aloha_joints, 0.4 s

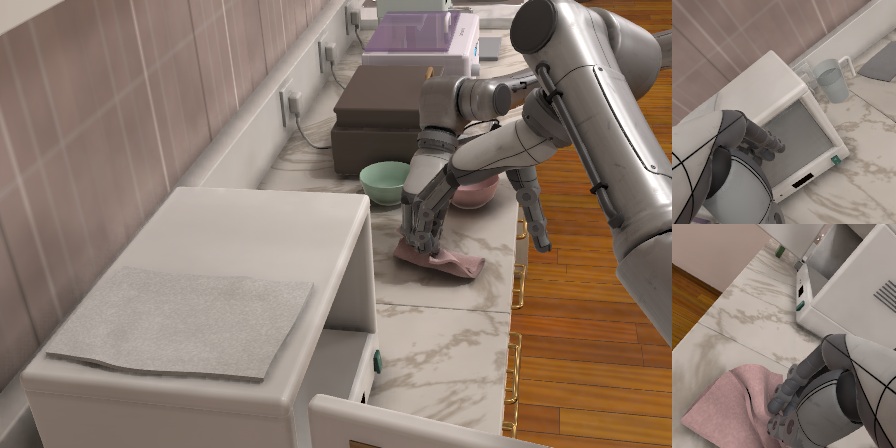R joints 50 47 -50 107 80 -60 -18, 620 -94 45, 2 6 -100, 23 97 6, 2, tips 17 42 134, 25 59 136, 6 61 135, -11 55 131. L joints 56 71 -22 124 -109 98 -125, 515 253 273, 0 0 -100, -100 0 0, 104, tips 9 10 133, 25 -112 135, 6 -113 135, -11 -113 131. Torso joints 749. Camera 469 1031 740, 23 -84 -50, -97 -22 -7
[0.972, 1.247, -0.386, 2.172, -1.908, 1.714, -2.179, 1.00, 0.009, 0.010, 0.133, 0.025, -0.112, 0.135, 0.006, -0.113, 0.135, -0.011, -0.113, 0.131, 0.864, 0.818, -0.866, 1.875, 1.394, -1.044, -0.317, 0.02, 0.017, 0.042, 0.134, 0.025, 0.059, 0.136, 0.006, 0.061, 0.135, -0.011, 0.055, 0.131, 0.749]

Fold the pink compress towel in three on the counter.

[0.973, 1.245, -0.388, 2.171, -1.909, 1.715, -2.180, 1.00, 0.009, 0.010, 0.133, 0.025, -0.112, 0.135, 0.006, -0.113, 0.135, -0.011, -0.113, 0.131, 0.880, 0.818, -0.894, 1.858, 1.391, -1.083, -0.329, 0.00, 0.017, 0.043, 0.133, 0.025, 0.058, 0.135, 0.006, 0.058, 0.134, -0.011, 0.054, 0.131, 0.749]
